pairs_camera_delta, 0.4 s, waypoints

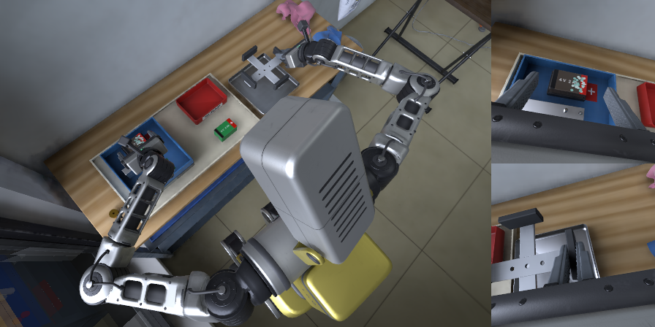R 130 -402 1002, -54 -29 79, 73 -64 26, 11. L -342 -59 854, -58 -35 74, 73 -63 27, 100. Base. Camera 1746, 6 -33 -94

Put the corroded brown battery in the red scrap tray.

R: position x=-1 y=+0 z=-1 rotation rx=-0.7 ry=-0.2 rz=+0.0 grip=-11 | L: position x=-21 y=-5 z=+37 rotation rx=+0.1 ry=-0.3 rz=-0.8 grip=-2 | base forward=+0 left=+0 turn_left=+0.0
